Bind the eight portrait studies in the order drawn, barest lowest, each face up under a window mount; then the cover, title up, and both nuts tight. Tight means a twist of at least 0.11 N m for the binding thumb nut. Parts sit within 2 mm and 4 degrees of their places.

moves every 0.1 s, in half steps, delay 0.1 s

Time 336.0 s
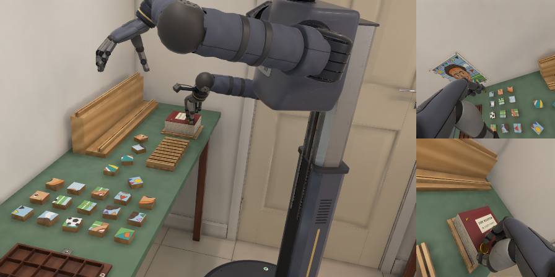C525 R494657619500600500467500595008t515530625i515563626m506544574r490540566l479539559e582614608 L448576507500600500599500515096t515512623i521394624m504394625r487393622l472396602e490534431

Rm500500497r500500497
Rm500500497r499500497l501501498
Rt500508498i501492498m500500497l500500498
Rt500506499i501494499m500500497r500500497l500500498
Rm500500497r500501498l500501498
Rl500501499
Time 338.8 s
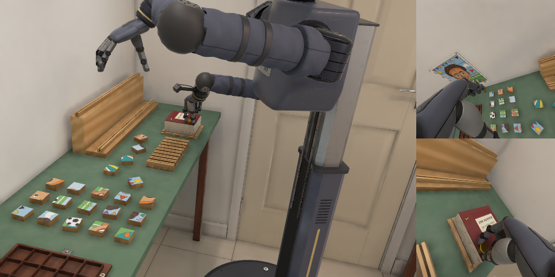C525 R494657618500600500467500594000t503536625i525558625m506544574r490541566l479540559e582614608 L448576507500600500599500515096t515512623i521394624m504394625r487393622l472396602e490534431

Rt512506498i494496498
Rt510507497i494495498
Rt510508497i495495498m500501501
Rt508509498
Rt501496500i498507501
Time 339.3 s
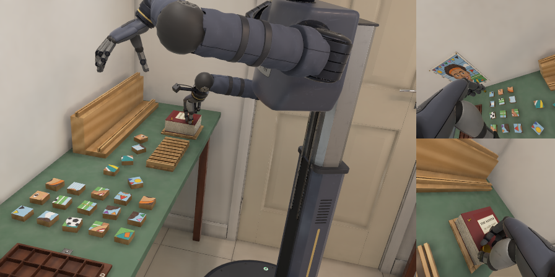C525 R493657618499600500467500594001t517535624i517557624m506545574r490541567l479540560e582614608 L448576507500600500599500515096t515512623i521394624m504394625r487393622l472396602e490534431

Rt499492501i498511502
Rt498492501i498511502
Rt495495500i503505500
Rt489500500i509500500
Rt485505500i514496500
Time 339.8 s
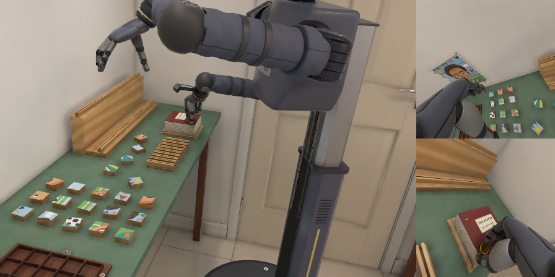C525 R494657619500600500467500595014t514527625i517567626m506545575r490541567l479540560e583614608 L449575507500600500599500515096t515512623i521394624m504394625r487393622l472396602e490534431

Rt487507500i512493500
Rt494508500i505493500
Rt503509500i498492499
Rt508511499i495490498
Rt509507500i495492498
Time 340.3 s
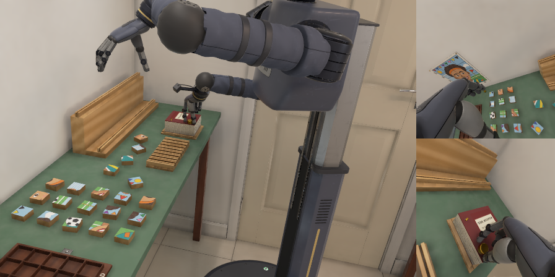C525 R494657618500600500467500595001t501535625i528557626m506545575r490541567l479540560e583614608 L449576507500600500599500515096t515512623i521394624m504394625r487393622l472396602e490534431

Rt508506500i496495499
Rt509505499i496496498
Rt510505499i496496498
Rt511505498i495496497
Rt509505498i495498498
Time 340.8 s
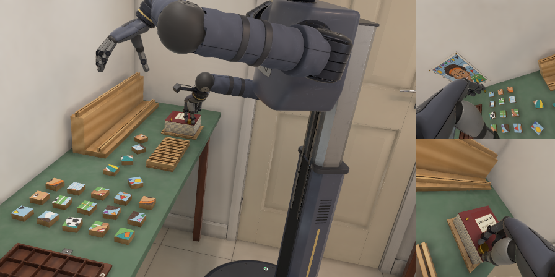C525 R494657618500600500467500594000t507536625i524556625m506545575r490541567l479540560e582614608 L448576507500600500599500515096t515512623i521394624m504394625r487393622l472396602e490534431

Rt509506498i495497499
Rt509507498i495497499
Rt509508498
Rt502506498
Rt499500499i498502500
